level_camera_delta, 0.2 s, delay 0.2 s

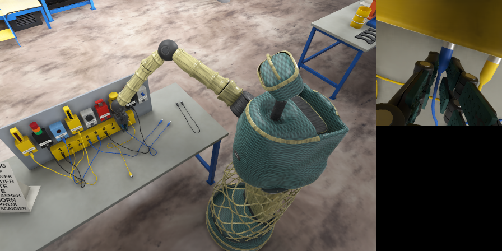R -442 1359 1125, -4 100 6, 81 0 59, 13. Base. Camera 1433, 1 76 65, 100 -1 0

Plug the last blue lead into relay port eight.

R500499500501500500515 B500500500
